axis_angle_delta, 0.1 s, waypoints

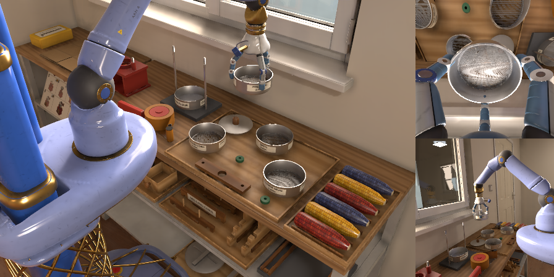R 572 -111 979, 1 0 -100, 50 87 0, 117, tips 0 -67 148, 58 33 148, -57 33 149. Base. Camera -382 -800 1591, 59 55 -59, 68 -74 -2

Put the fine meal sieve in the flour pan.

position: -0.3 9.1 4.6; rotation: 0.63 0.72 0.29 0.4; gripper: 10.2; thumb: 0.0 2.7 0.0; index: -3.5 -2.1 -0.2; middle: 3.4 -2.0 -0.3
base: 0.0 0.0 0.0
